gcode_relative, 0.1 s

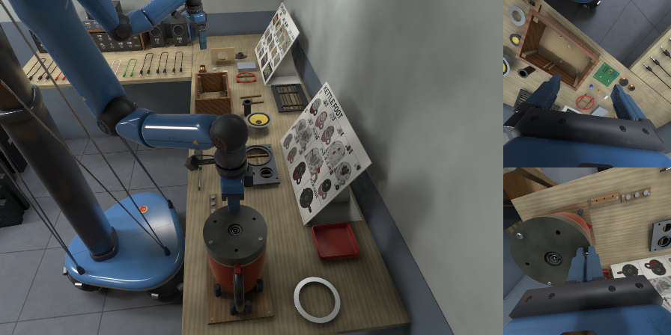R 371 -555 232, 0 0 -100, 32 95 0, 8. L 520 309 270, 0 0 -100, -16 99 0, 94. Base. Camera 229 -1019 841, 27 66 -70, 93 -38 0

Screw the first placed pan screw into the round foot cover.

T1 G91 G1 X0.0 Y0.0 Z0.0 A0.0 B0.0 C-12.4 S0.0
